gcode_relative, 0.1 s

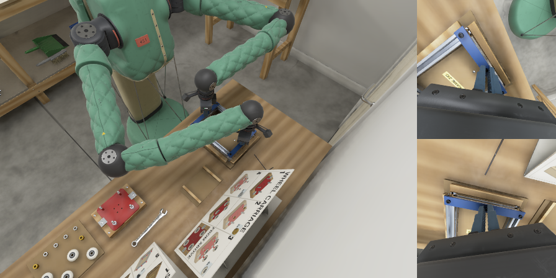R 797 -67 69, 0 0 -100, 44 -90 0, 7. L 577 -65 68, 0 0 -100, -70 71 0, 7. Base. Camera 1018 -549 974, -32 37 -87, 74 67 2

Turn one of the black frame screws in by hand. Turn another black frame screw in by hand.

T1 G91 G1 X-0.1 Y0.4 Z0.6 A-0.1 B0.0 C-11.4 S4.3
T2 G91 G1 X0.0 Y0.0 Z0.0 A0.0 B0.0 C-11.4 S4.4
